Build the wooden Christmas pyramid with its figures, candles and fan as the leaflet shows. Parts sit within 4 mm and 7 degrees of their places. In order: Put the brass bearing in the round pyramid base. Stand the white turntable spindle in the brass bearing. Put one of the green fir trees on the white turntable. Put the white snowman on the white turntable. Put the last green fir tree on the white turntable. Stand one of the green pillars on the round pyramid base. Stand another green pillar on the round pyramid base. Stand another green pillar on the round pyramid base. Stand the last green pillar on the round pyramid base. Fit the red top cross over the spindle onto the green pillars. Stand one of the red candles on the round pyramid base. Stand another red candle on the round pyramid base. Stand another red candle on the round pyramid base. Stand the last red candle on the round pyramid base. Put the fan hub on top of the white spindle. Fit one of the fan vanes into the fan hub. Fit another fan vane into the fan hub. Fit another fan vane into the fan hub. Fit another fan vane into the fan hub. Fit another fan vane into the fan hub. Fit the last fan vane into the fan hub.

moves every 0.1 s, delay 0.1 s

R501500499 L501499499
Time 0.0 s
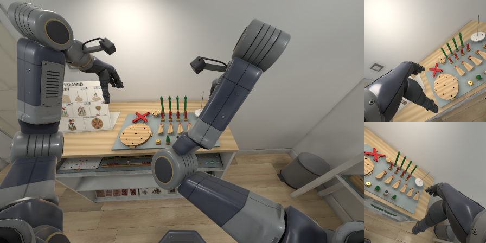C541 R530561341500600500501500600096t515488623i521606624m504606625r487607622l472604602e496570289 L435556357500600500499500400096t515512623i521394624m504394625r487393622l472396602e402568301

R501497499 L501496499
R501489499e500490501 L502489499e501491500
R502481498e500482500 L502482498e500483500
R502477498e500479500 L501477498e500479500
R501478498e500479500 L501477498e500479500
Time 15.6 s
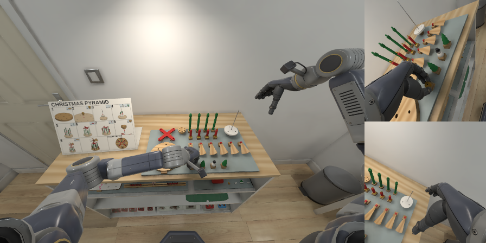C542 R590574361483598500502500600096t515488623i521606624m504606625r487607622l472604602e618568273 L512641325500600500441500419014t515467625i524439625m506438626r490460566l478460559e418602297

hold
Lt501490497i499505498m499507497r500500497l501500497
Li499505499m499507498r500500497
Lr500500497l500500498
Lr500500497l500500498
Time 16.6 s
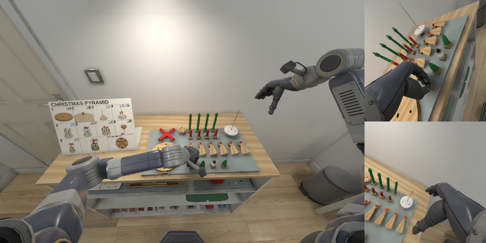C542 R592575363483598500501500600096t515488623i521606624m504606625r487607622l472604602e620569275 L513640327500600500442500419000t516456621i523444624m506442625r490459558l479459552e420602298

L499484498m500505498
R499499498 L498481499500501500500t500497500i500502500r500499499
L499505498500500500500t500496499i499502500m500502500r500499499
Li499503500r500499499l500500499
Lt500496498i499504499m500503499r500499499
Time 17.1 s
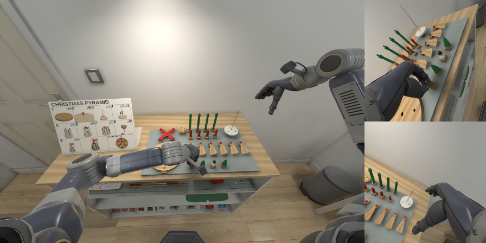C542 R590574361483599500502500600096t515488623i521606624m504606625r487607622l472604602e618568273 L511638325499600500441499419000t516455621i523445624m506446623r490458557l478459552e418600298

Lm500503499
Lt501495498
Lt499505503i501502501m500501502r500502510l501502509
hold
Lt499503503i501503501m500502502
L499500499t500509501i500492500m500491500l500500502
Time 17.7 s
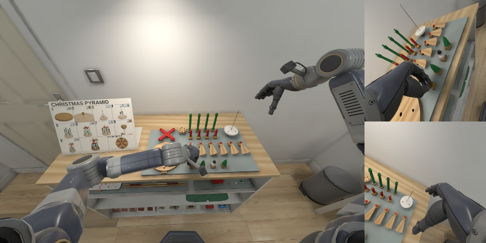C542 R590574361483598500502500600096t515488623i521606624m504606625r487607622l472604602e618568273 L511638325499600500441500419000t515459624i524447625m506448625r490460565l479461559e418601298

L499501500i500491500
L499502500t500507500
L500503499t500512500i500488500m500488500
L500504499t500507500i500494500m500494500
L499505499t500509500i500491500m500491500
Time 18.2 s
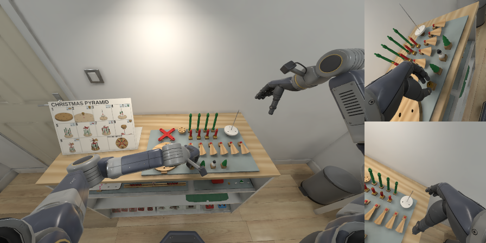C542 R590574361483598500502500600096t515488623i521606624m504606625r487607622l472604602e618568273 L511639325499600500441499419022t515471624i524435625m506434625r490459566l479461560e418601298

L499506499t500504500i500496500m500496500
L499506499t500504500
L499504500i500499500
L499503499t500501500
hold
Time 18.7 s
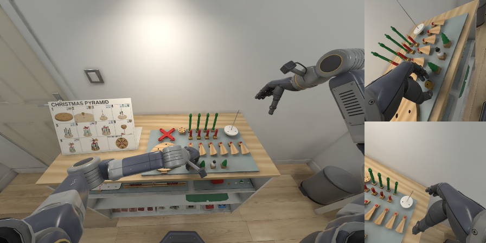C542 R590574361483598500502500600096t515488623i521606624m504606625r487607622l472604602e618568273 L512642326499600500441499419034t515478624i524429626m506429625r490459566l479461560e418603296

L499500499
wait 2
Lt500495500i500505500m500503500
Lm500504500
Lt500495500i500506500m500504500
Lt500496500i500506500m500504500
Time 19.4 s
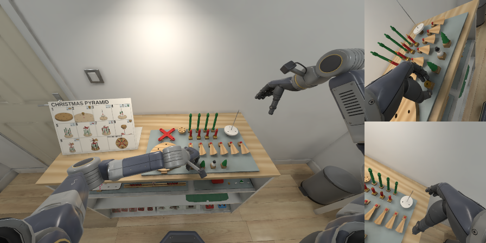C542 R590574361483598500502500600096t515488623i521606624m504606625r487607622l472604602e618568273 L512642325499600500441500419025t515473624i524434626m506433625r490459566l479461560e418603296

Lt500496500i500506500m500504500
Lt500496500i500506500m500504500
Lt500496500i500506500m500504500
Lt500496500i500501499m500504500
Lt500496500m500504500
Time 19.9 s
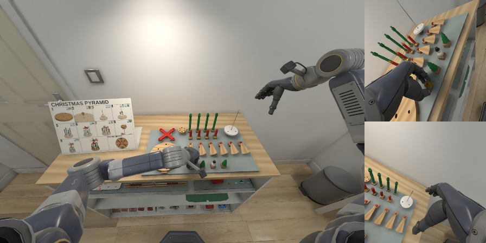C542 R592575363483598500501500600096t515488623i521606624m504606625r487607622l472604602e620569275 L514643327499600500442500419015t515468624i524440626m506438625r490459566l479461560e420604297

Lt500497499i499505499m500501500
Lt501492497i499509498m500503498r500500498l500500498
Lt501489496i498510498m500505497r500500497
Lt501487496i498510497m500507497l501500497
Lt501486496i498510497r500500497
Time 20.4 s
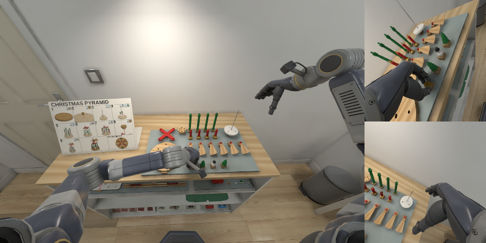C542 R592575363483598500501500600096t515488623i521606624m504606625r487607622l472604602e620569275 L514643327499600500442500419012t515466624i524441626m506438625r490459564l479461558e420604297

Lt502485495i498511496m500507497r500500497l501499498
Ll500500498
Lt502488496i497509497r500500497l500500498
Lt503486495i497510496m499507497l500500498
L498498499r500499497l500499498
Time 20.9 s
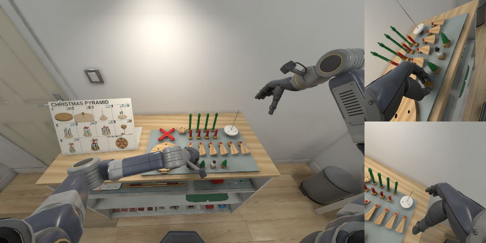C542 R590574361483598500502500600096t515488623i521606624m504606625r487607622l472604602e618568273 L512642325499600500441500419011t514465624i525441626m507439625r490460560l479460554e418603296

L498497499l500499498
L498496500i497511496r500499498l500499498e499495503
L499495499t503488496i497510497
L499494499t503486495i497511496r499499499l500499499
L499494499r499499499l500499499
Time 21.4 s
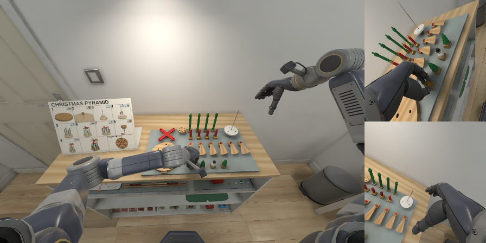C542 R592575363483598500501500600096t515488623i521606624m504606625r487607622l472604602e620569275 L513642327499600500442500419010t515465624i524441626m506439624r490458557l479459552e420603298

L499494499t502491497i498509497m500504498
L499495499r500499499
L499496499
L500497499
L500498499
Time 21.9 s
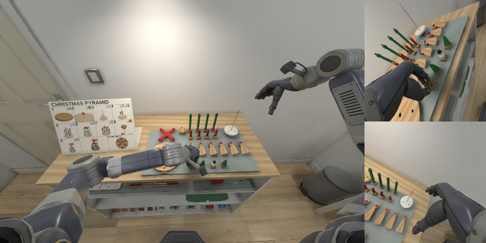C542 R590575361483599500502500600096t515488623i521606624m504606625r487607622l472604602e618568273 L512638326499600500441499419011t515466624i524441626m505440624r490457556l478458551e418601298

hold
hold
L499495499
L498490499
L497486499
L495485501500501499500
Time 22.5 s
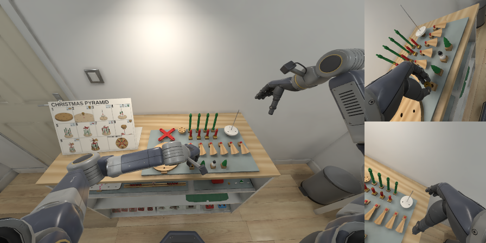C542 R590575361483598500502500600096t515488623i521606624m504606625r487607622l472604602e618568273 L512636326499600500441500419011t515466624i524441626m505440624r490457556l478458551e418600298

L487488505500507499500
L478493509500513500500e473489492
L472496511500516500500t502489497
L470498512500516500500m501503499
L471499511500516499500
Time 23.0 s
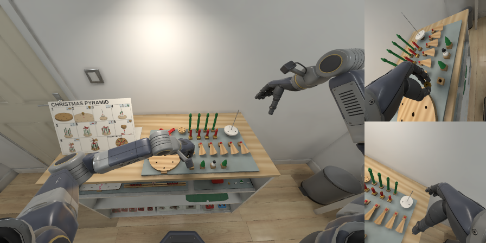C542 R590574361483598500502500600096t515488623i521606624m504606625r487607622l472604602e618568273 L503631329500600500428500430011t515466624i524442626m505440624r490457556l478458551e408595295

L472499511500516499500t502487496i498509497m500504499
L471500511500516500500t503485495i498510496m500505498
R499499499 L471500511500516500500m500506498
L471500511500516500500t503485495e488494492
L471500510500516500500t503487496i498509497m500505498
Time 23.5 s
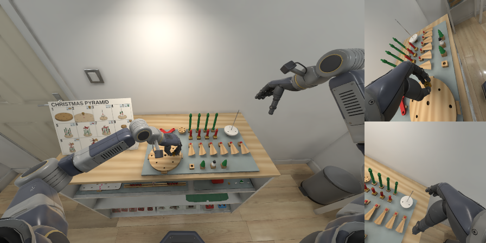C542 R590574361483598500502500600096t515488623i521606624m504606625r487607622l472604602e618568273 L487631336500600500411500455010t514466624i524442625m506440625r490457556l478458551e397592287

L476502509500514500500t503485495i498510497m500506497
L483505507501510500500t503487496i498508497m500505498
L490510503500506500500t503490497i498507497m500503498
L495512500500502501500
L499511498
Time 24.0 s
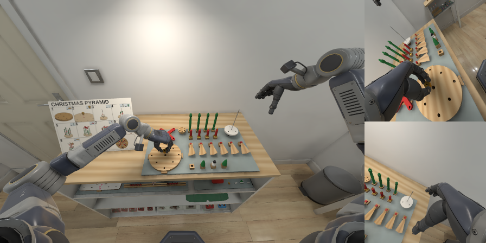C542 R592575363483599500501500600096t515488623i521606624m504606625r487607622l472604602e621569275 L478634342501600500403501475010t514466624i525442625m506439624r490457556l478458551e397593286

L499508498i498508498m500504499
L499504499
hold
hold
hold
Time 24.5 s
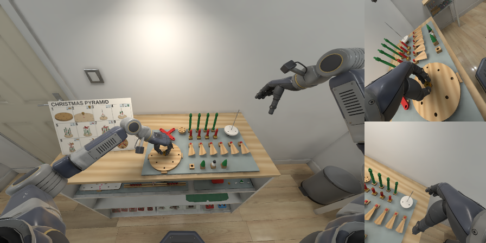C542 R590574361483599500502500600096t515488623i521606624m504606625r487607622l472604602e618568273 L476637341500600500403500476011t515466624i525442626m506439625r490457556l478458551e395594284

hold
hold
L500499499
hold
L500500499
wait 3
L500500499
L500502500
L501503501
L501502501
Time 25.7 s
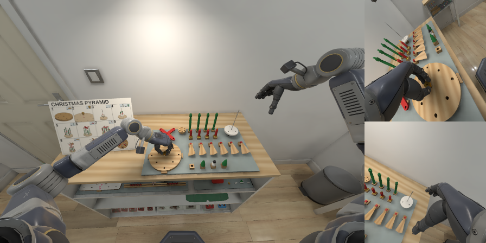C542 R592575363483599500501500600096t515488623i521606624m504606625r487607622l472604602e621569275 L478639342500600500403500475011t515466624i525442626m506439625r490457556l478458551e397595285

L500502499
L499502499e500498500
L499502499
L499502498
L499502499
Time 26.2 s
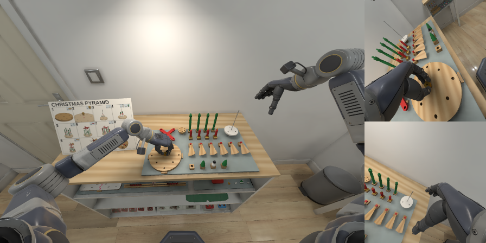C542 R592576363483599500501500600096t515488623i521606624m504606625r487607622l472604602e621569275 L478641343500600500403500476011t515466624i525442626m506439625r490457556l478458551e398596285

L499502499
L500502499
L500501499t504490497
L500501499
L500502499
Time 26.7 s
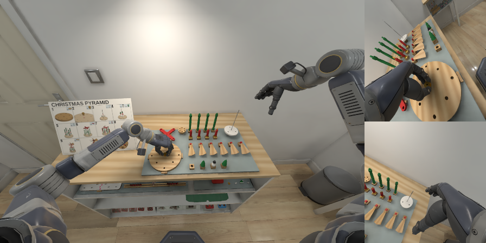C542 R592576363483599500501500600096t515488623i521606624m504606625r487607622l472604602e621569275 L478642343500600500403500476011t516466624i525442626m506440625r490457556l478458551e398597285

L500502499
L500502499
L499502499
L499502499
Lt502488496i497509496
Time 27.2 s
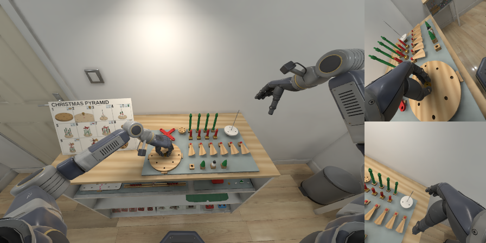C542 R590575361483599500502500600096t515488623i521606624m504606625r487607622l472604602e618568273 L477642342500600500403500476011t516467624i525442626m506440624r490457556l478458551e396596284

L499499499t502485495i497510496m500505498
hold
hold
hold
hold
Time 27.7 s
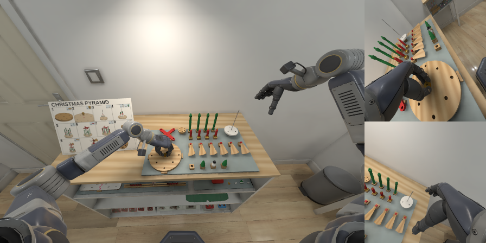C542 R592576363483599500501500600096t515488623i521606624m504606625r487607622l472604602e621569275 L478643343500600500403500476011t516466624i524442626m506440624r490457556l478458551e398597284

hold
L500500499t501490497i499508498m500503499
L500502499
L500504499
L499505498t502488496i498508497m500504498
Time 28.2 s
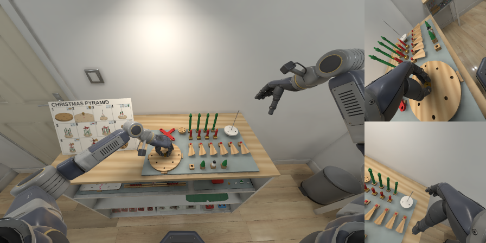C542 R590575361483599500502500600096t515488623i521606624m504606625r487607622l472604602e618568273 L477642342500600500403500476011t515467624i524442626m506440625r490457556l478458551e396596283

Lt502485496i498508497
Lt503484495i498509497m500505498
hold
hold
L499501499500500500500
L499502499
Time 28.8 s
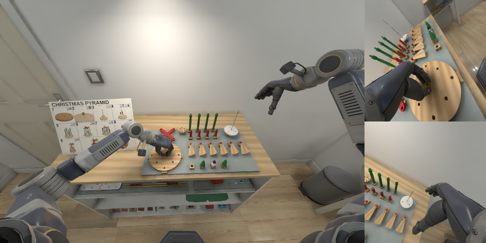C542 R590575361483599500502500600096t515488623i521606624m504606625r487607622l472604602e618568273 L477643342501600501403501476010t515467624i525443626m506440624r490457556l478458551e396597284

hold
L499501498
L500500498
hold
hold
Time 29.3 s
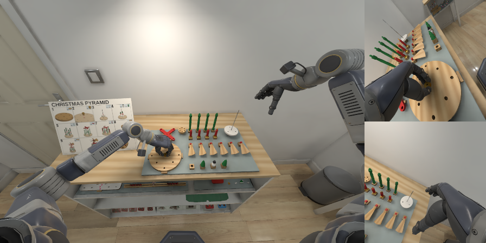C542 R590575361483599500502500600096t515488623i521606624m504606625r487607622l472604602e618568273 L477642342501600501403501476010t515467624i525443626m506440625r490457556l478458551e396597283

L499499498
hold
Lt502489497i498507497m500503499
hold
hold
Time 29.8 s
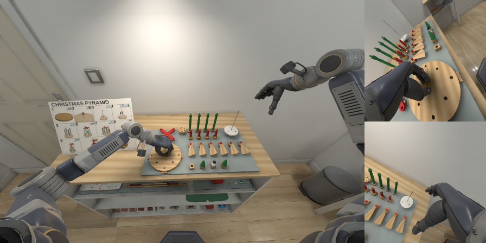C542 R592576363483599500501500600096t515488623i521606624m504606625r487607622l472604602e621569275 L478643343501600501403501475010t515466624i525442626m506440625r490457556l478458551e398598284

L499498499
hold
L500498499
hold
hold
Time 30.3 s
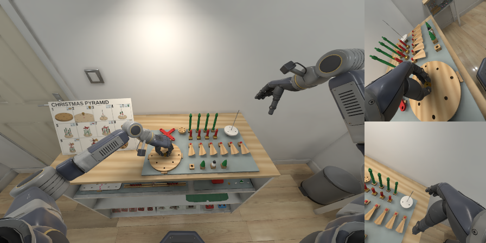C542 R592576363483599500501500600096t515488623i521606624m504606625r487607622l472604602e621569275 L478643343501600501403501475011t515467624i525442626m506440625r490457556l478458551e398598284

hold
L500498499
L500497499
L500497499
hold
hold
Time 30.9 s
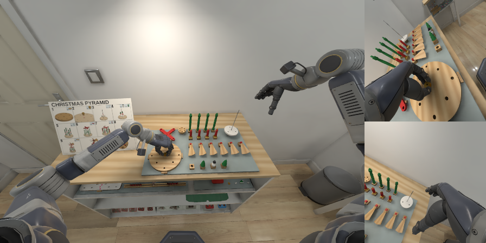C542 R592576363483599500501500600096t515488623i521606624m504606625r487607622l472604602e621569275 L478642343501600501403501475011t515467624i525442626m506440625r490457556l478458551e398597284

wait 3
L500500499
L500501499
hold
L499502499
L499502499
L500502499
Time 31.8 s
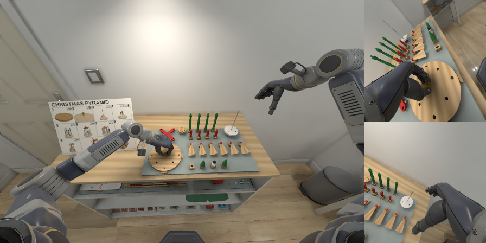C542 R590575361483599500502500600096t515488623i521606624m504606625r487607622l472604602e618568273 L477642341501600501403501476011t515467624i525442626m506440625r490457556l478458551e396597283

L500502499
L499502499
L499502499t503488496m499504498
L499503499t503486495i498508497m499505497
Lt504485495i497509497m500506497
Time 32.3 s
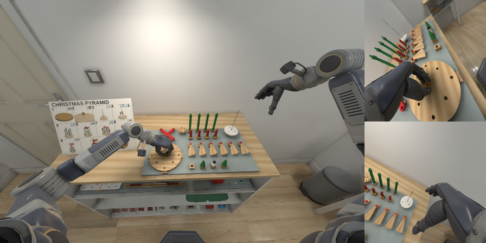C542 R590575361483599500502500600096t515488623i521606624m504606625r487607622l472604602e618568273 L477643342501600501403501476011t515467624i525442625m506440625r490457556l478458551e396597283

L499499499t504484495
hold
Lt502484495
L500500499
hold
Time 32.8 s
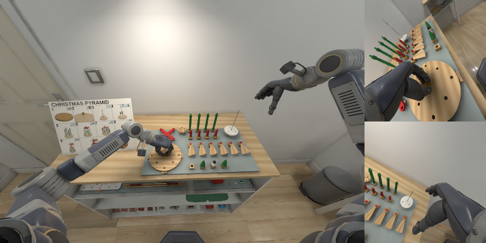C542 R592576363483599500501500600096t515488623i521606624m504606625r487607622l472604602e621569275 L478643343501600500403501475010t516466624i524441626m506440624r490457556l478458551e398598284

hold
Lt501492498i499505498m500503499
Lt501500500i501500500m500501500
Lt500501500i500498500m500498500
Lt500502500i500497500m500497500
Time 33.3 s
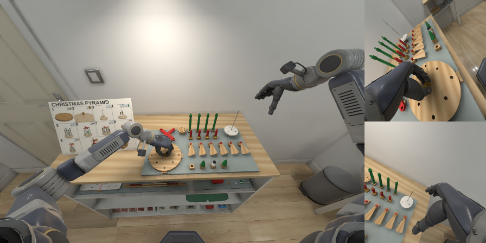C542 R590575361483599500502500600096t515488623i521606624m504606625r487607622l472604602e618568273 L477642342501600501403501476012t516467624i524441626m506440624r490457556l478458551e396597283

Lt500503500i500496500m500496500
Lt500508500i500489500m500491500r500501502l500501501
Lt500511500i500486500r500503503l501503503
Lt499511500i500487499m500494501r500502506l500501504
Lt499509500i499492499r500501504l500501503
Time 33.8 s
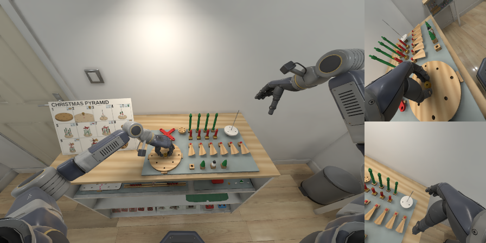C542 R590575361483599500502500600096t515488623i521606624m504606625r487607622l472604602e618568273 L477642342501600501403501476029t516474624i524431626m506431624r490459557l478459552e396597283

Li499500500l500499504
Li500504501r500500502l501501504
Lt500499500i500502500r500500505l501501504
Lt500496500m500501500r500500504
Lt501488498i499503499m500505498r500500501l500500499
